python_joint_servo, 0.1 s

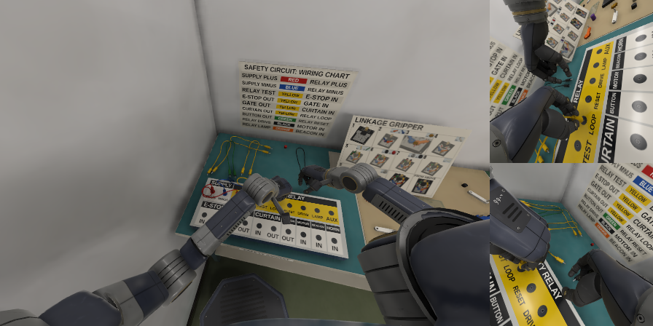R joints -84 -64 69 108 57 -42 15, 415 -310 104, -2 13 -99, 99 14 0, 12, tips 15 27 124, 15 66 126, 6 43 74, -10 40 66, -22 39 59. L joints -32 28 -26 78 11 -64 -11, 397 -202 81, 14 3 -99, -38 92 -2, 3, tips 15 -36 124, 24 -55 126, 6 -53 125, -10 -43 56, -22 -42 50. Torso joints 703. Base. Head -11 52. Camera 106 -17 708, 61 -12 -78, -19 -98 0
right.servo_j([-1.467, -1.125, 1.206, 1.883, 0.998, -0.741, 0.256])
right.gripper.move(0.012)
right.move_thumb(0.015, 0.027, 0.124)
right.move_index(0.015, 0.066, 0.126)
right.move_middle(0.006, 0.043, 0.074)
right.move_ring(-0.010, 0.040, 0.066)
right.move_little(-0.022, 0.039, 0.059)
left.servo_j([-0.563, 0.488, -0.456, 1.357, 0.198, -1.116, -0.200])
left.gripper.move(0.003)
left.move_thumb(0.015, -0.036, 0.124)
left.move_index(0.024, -0.055, 0.126)
left.move_middle(0.006, -0.053, 0.125)
left.move_ring(-0.010, -0.043, 0.056)
left.move_little(-0.022, -0.042, 0.050)
torso.move(0.703)
base.move(0.000, 0.000, 0.000)
head.move(-0.192, 0.899)

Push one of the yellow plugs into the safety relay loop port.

right.servo_j([-1.468, -1.125, 1.207, 1.882, 0.999, -0.742, 0.256])
right.gripper.move(0.011)
right.move_little(-0.021, 0.039, 0.059)
left.servo_j([-0.563, 0.478, -0.457, 1.341, 0.195, -1.097, -0.202])
left.gripper.move(0.000)
left.move_thumb(0.017, -0.050, 0.120)
left.move_index(0.021, -0.044, 0.121)
left.move_middle(0.006, -0.047, 0.123)
left.move_little(-0.021, -0.042, 0.050)
head.move(-0.190, 0.898)
